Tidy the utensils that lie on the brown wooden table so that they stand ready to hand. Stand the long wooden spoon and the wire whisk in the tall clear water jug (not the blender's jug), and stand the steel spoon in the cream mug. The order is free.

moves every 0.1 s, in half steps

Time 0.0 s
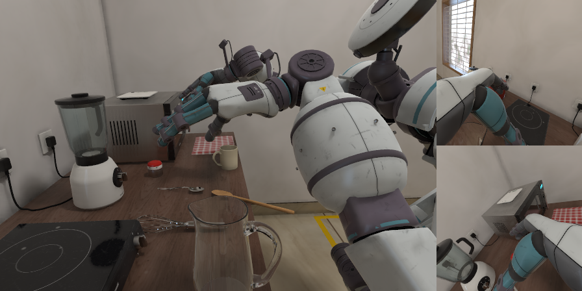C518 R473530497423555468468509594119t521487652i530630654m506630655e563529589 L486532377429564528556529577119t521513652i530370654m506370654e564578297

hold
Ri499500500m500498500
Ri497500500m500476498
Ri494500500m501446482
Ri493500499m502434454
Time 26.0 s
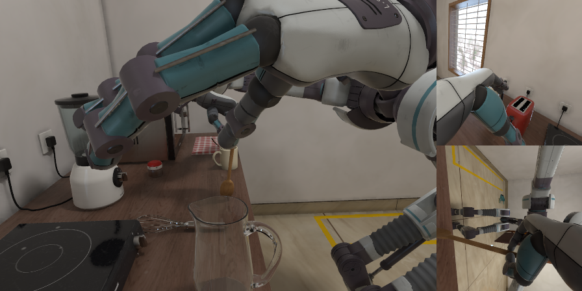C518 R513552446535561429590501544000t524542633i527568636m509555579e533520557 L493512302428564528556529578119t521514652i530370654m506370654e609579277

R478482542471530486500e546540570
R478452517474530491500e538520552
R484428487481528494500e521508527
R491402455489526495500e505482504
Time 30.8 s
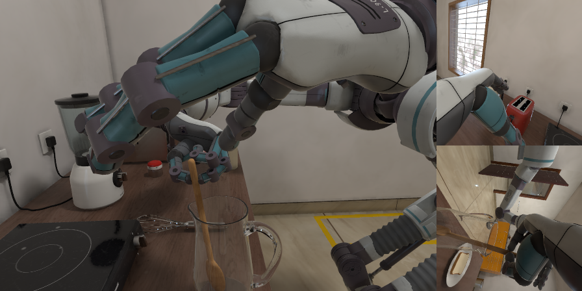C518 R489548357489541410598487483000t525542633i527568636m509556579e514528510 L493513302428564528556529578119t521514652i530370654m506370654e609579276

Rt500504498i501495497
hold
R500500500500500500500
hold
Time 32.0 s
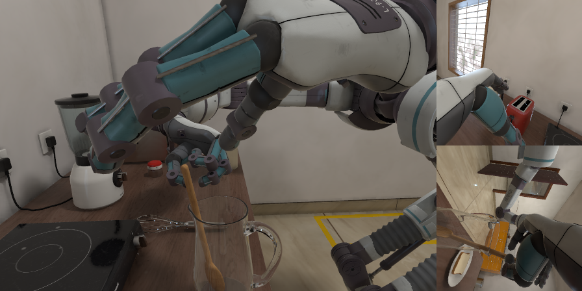C518 R489550357489542410598487482004t525539633i527572636m509556579e514530510 L493512302428564528556529578119t521514652i530370654m506370654e609579276

R500492507t499499500i499504500m500500507
R503476525t500499500i500503500m500500507
R504460545t500496499i500504499m500499506
R508452562t500491501i499508499m500499506
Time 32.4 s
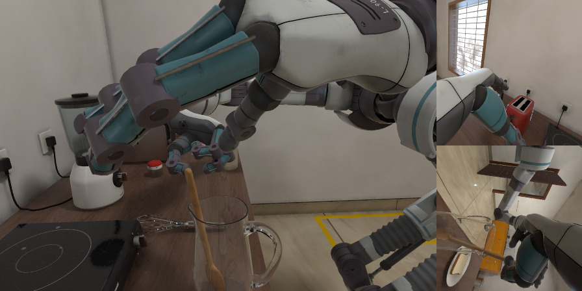C518 R490545363489542410597487482014t524533633i526580635m509555590e515528514 L493513302428564528556529578119t521514652i530370654m506370654e609579276

R508454572501498502500t500490501i499510500
R508460579506492505500t499490504i498510500e518460558
R506474576512488511500t499494501i499507500m500500501e516454545
R502492564518482516500t500498499e513450523
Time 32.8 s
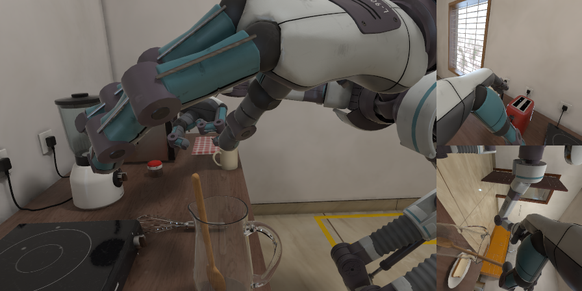C518 R491538379491545411599493486030t524523636i525592635m509554593e518520526 L493513302428564528556529578119t521514652i530370654m506370654e609579276

R501516548524478520500t501501497e507454500
R500528532525476522500e501450477
R499540523527476522500t500501499e499458470
R499540520527476522500e498460465
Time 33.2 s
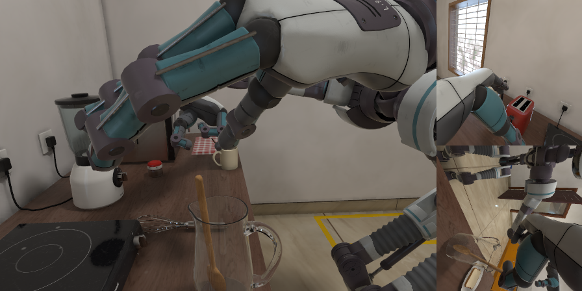C518 R492543385496556417600507500029t524524633i524592635m509554593e519512524 L493512302428564528556529578119t521514652i530370654m506370654e609579277

R499544520527476522500e498466465
R499538520529476524500
R501540519529476524500
R501540519527478525500
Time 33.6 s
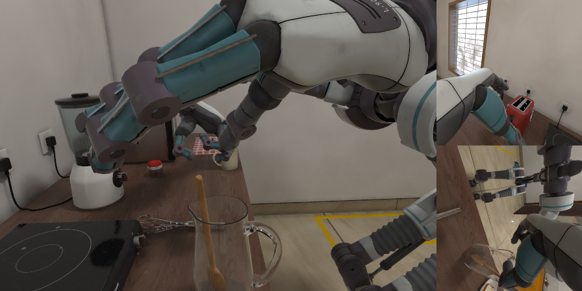C518 R492552390499570428596521519029t524524633i524592635m509554593e519505518 L493512302428564528556529578119t521514652i530370654m506370654e609579276

R500540517527476525500
R499538520527476525500
R501538519527476522500
R502538518527478522500
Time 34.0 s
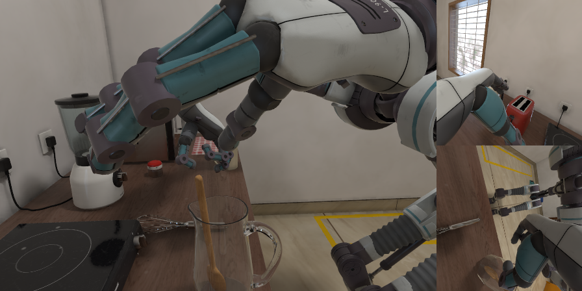C518 R492561395497582443586532540029t524524633i524592635m509554593e519499512 L493512302428564528556529578119t521514652i530370654m506370654e609579276

R502540518529478524500
R502538518527478525500e508460463
R502538518527476525500
R504536517526476524500
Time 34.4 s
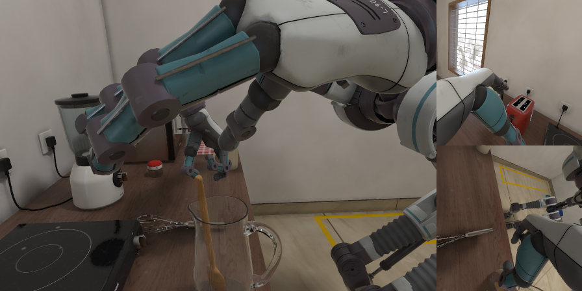C518 R492569400491590457572536559029t524524633i524592635m509554593e520493505 L493513302428564528556529578119t521514652i530370654m506370654e609579276

R504536517526476524500
R502538518526478524500
R502538518527478525500e503484466
R504536517527478525500e497502471
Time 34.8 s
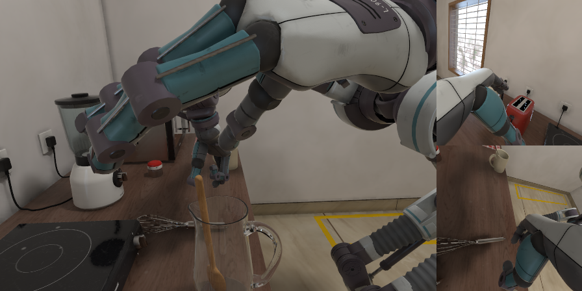C518 R492575403483593469558535574029t524524633i524592635m509554593e521489499 L493512302428564528556529578119t521514652i530370654m506370654e609579276

R504538517526478524500e497504471
R504538517526478524500e501496466
R504536517526476524500e506484459
R505536518526476524500e505488461
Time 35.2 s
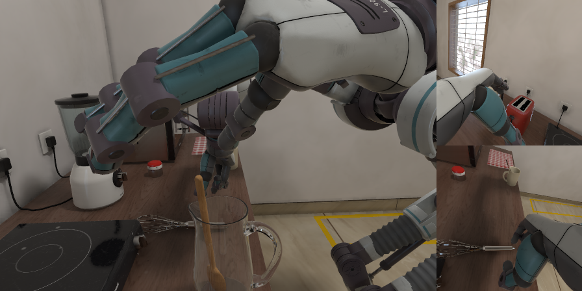C518 R492584408470594483537528589029t524524633i524592635m509554593e521488493 L493513302428564528556529578119t521514652i530370654m506370654e609579276

R505536518526478524500e496512469
R504536517526478524500e491524470
R504540517526478524500e497512463
R504538517524478525500
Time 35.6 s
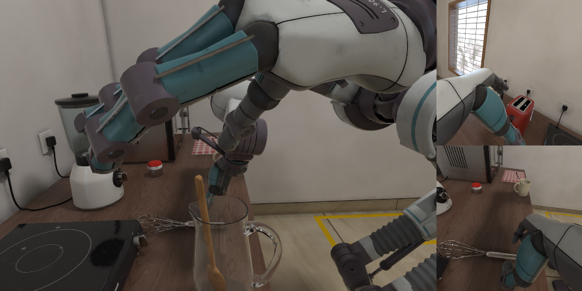C518 R492590411459591492521518596029t524524633i524592635m509554593e520490486 L493513302428564528556529578119t521514652i530370654m506370654e609579276

R507534517524478525500e504498456
R506534515523478523500e495522465
R505532514521482520500e488536479
R501524512515488514500e488538489
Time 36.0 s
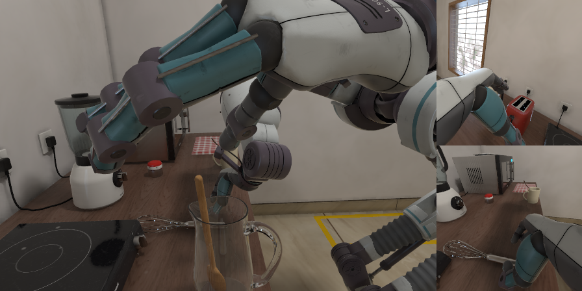C518 R493597415446584499504504600029t524524633i524592635m509554593e519493480 L493512302428564528556529578119t521514652i530370654m506370654e609579276

R500512507510492510500e492524496
Re496512498
hold
hold
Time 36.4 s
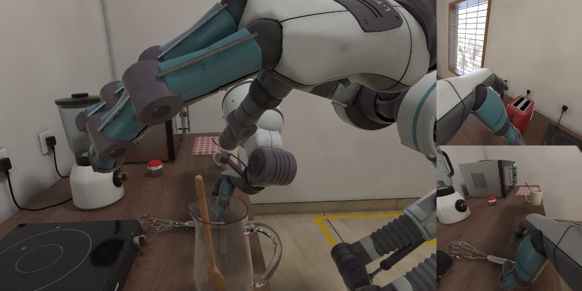C518 R492598416443582500500500600029t524524633i524592635m509554593e518496479 L493512302428564528556529578119t521514652i530370654m506370654e609579276

hold
R500502500
hold
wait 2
R500502500
